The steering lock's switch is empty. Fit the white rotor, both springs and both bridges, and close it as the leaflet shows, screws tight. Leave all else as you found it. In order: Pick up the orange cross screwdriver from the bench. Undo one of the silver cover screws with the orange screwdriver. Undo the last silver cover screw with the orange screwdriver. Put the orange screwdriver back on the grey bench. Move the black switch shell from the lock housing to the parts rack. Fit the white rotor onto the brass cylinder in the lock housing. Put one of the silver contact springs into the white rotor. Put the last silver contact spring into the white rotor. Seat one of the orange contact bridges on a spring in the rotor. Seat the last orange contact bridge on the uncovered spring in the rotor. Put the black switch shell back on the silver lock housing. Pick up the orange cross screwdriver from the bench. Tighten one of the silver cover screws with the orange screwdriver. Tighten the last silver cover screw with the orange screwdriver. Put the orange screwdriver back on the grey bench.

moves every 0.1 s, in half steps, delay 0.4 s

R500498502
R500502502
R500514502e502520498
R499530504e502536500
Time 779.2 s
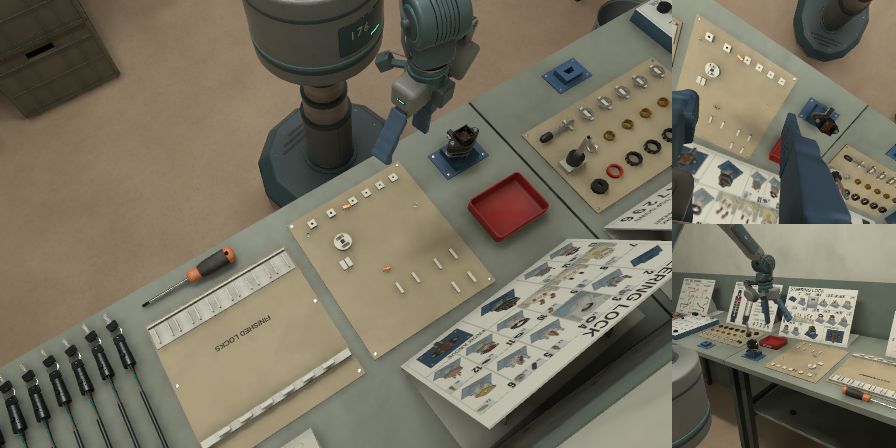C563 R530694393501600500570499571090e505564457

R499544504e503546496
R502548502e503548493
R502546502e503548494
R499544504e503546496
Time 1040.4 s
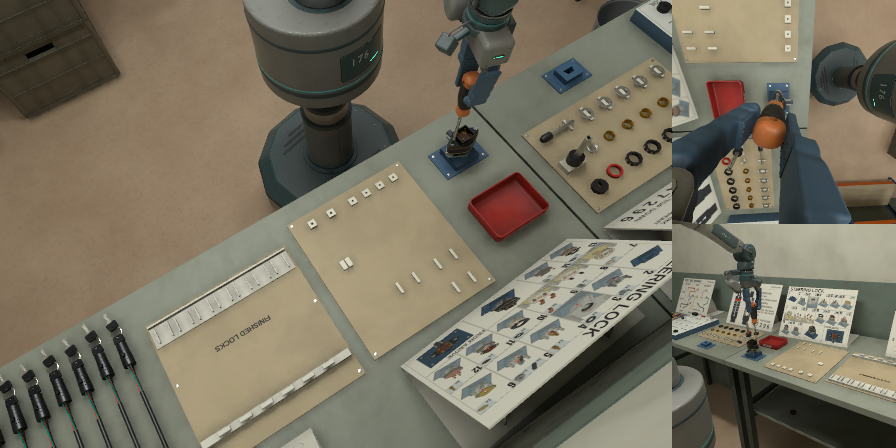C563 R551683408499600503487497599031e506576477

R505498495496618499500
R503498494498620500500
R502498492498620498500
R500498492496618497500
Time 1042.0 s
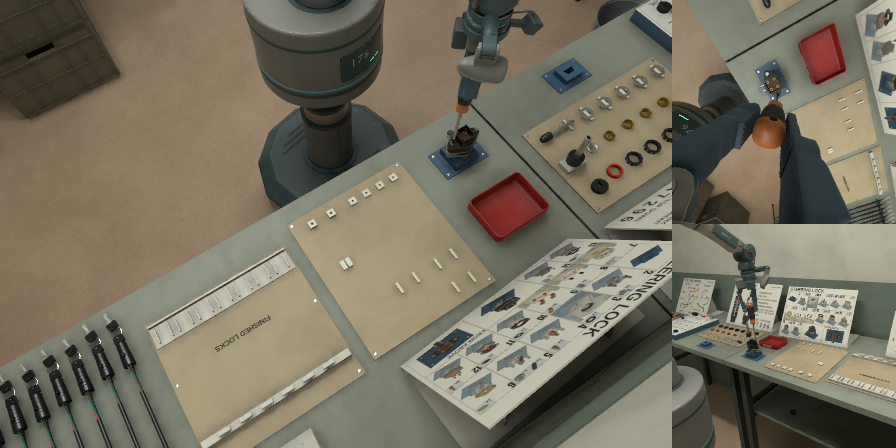C563 R551683403499600496470496405031e506576478

hold
hold
hold
hold
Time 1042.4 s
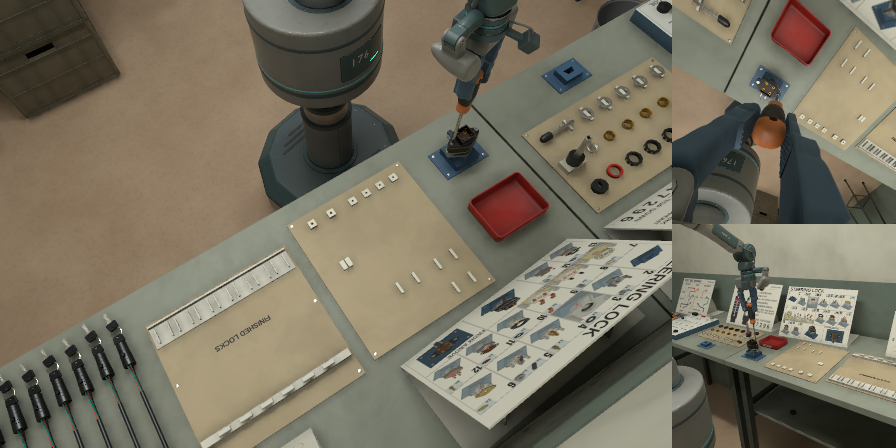C563 R550683404497600496433496426031e506576478

hold
hold
R500502502
hold
R500498502
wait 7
R500496500
R500494500500492500500
R504494501500450500500
R506496499500404500500
R508496502500384500500
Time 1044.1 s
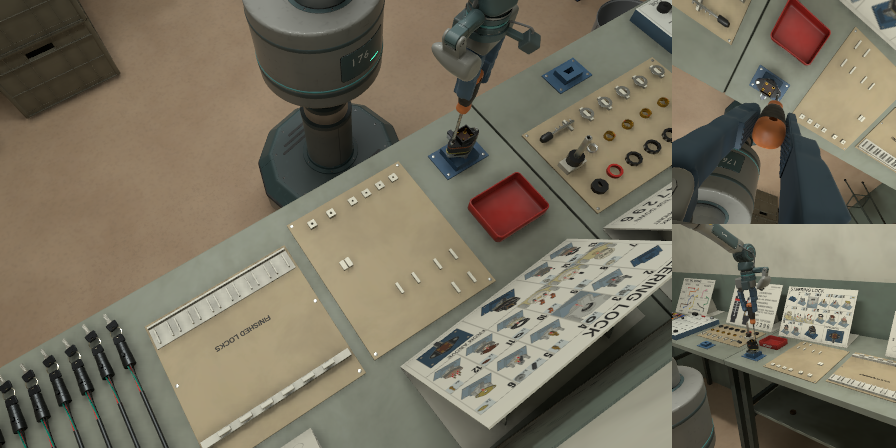C563 R550683404497600496433495426031e506576478

R510496502502382500500
R509496504502382500500
R509498506502382500500
R506498509502382500500
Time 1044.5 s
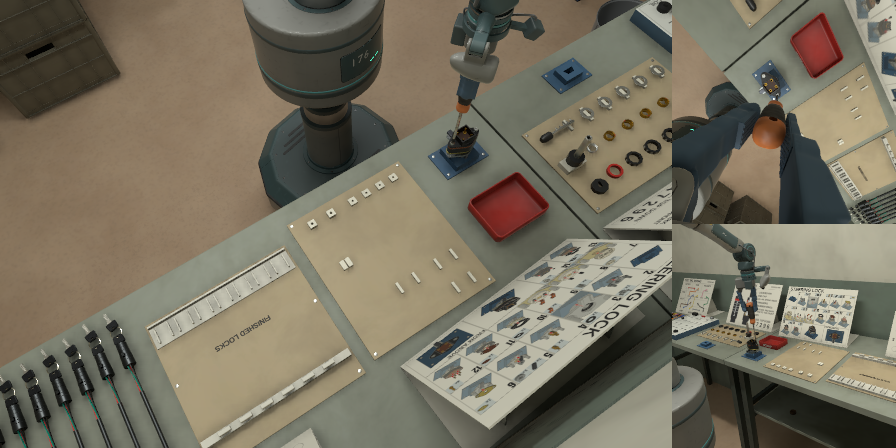C563 R551683403499600495475495403031e506576478

R504498511502380500500
R504496511502380500500
R502496511502382500500
R500498512502382502500
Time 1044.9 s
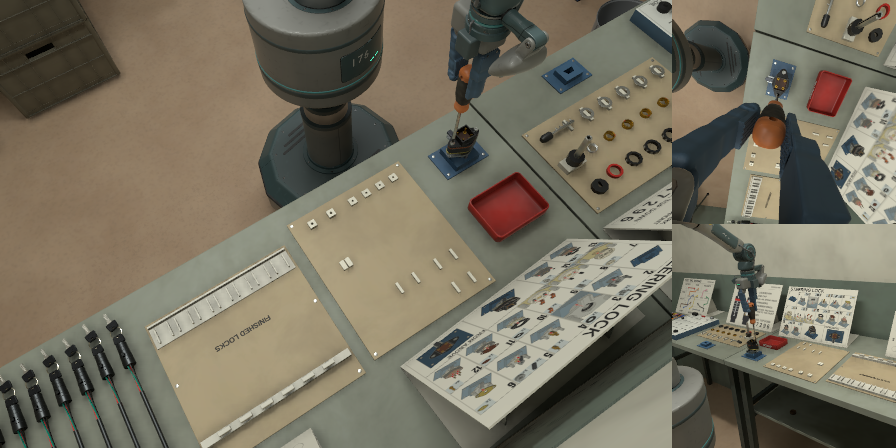C563 R553683404502600496559496420031e506576478

R498498512502380502500
R496498511502380502500
R492498511502382502500
R490498510502382502500
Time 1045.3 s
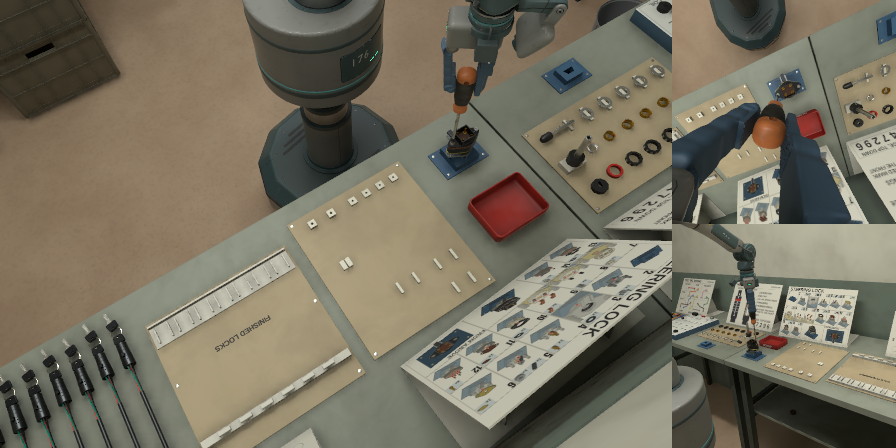C563 R554682406504600500600496496031e506576478

R489496506502382502500
R489496504502380502500
R489498502502380502500
R490498500502382502500
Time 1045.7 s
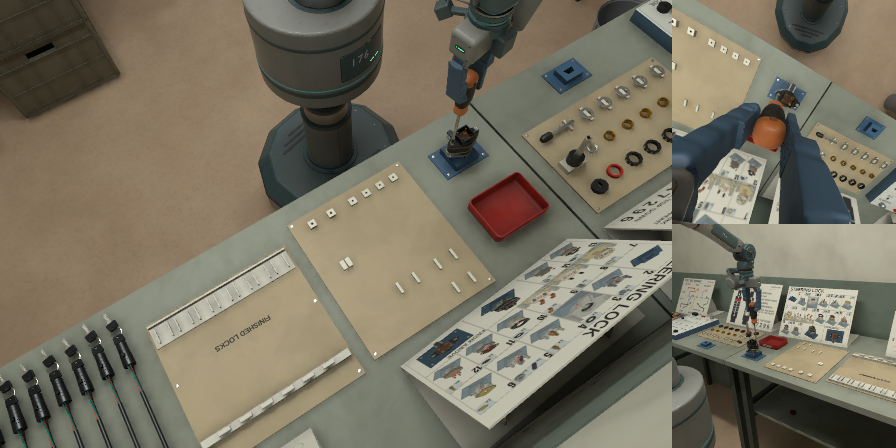C563 R553683408502600502565497576031e506576478

R490498498502382502500
R491498496502380502500
R493498495500388502500
R494500497500432502500
